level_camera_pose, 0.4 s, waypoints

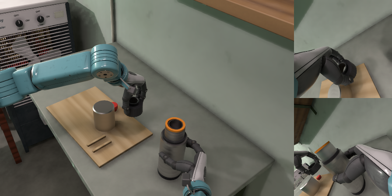R 95 568 508, -64 17 75, 76 0 65, 64, tips 15 9 124, 21 88 126, 4 88 125. L -21 534 658, 0 100 0, -54 0 -84, 53, tips 16 -10 124, 21 -78 125, 4 -78 126. Camera 673, 2 61 79, 100 -4 0
R524642377436517575576500565064t500500500i500500500m500500500 L495633414500600500446500416053t500500500i500500500m500500500

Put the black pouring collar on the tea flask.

R524642377435517574575500566050t501537492i499476497m500485497 L500616407500600500462500407039t501472495i499518497m500511498
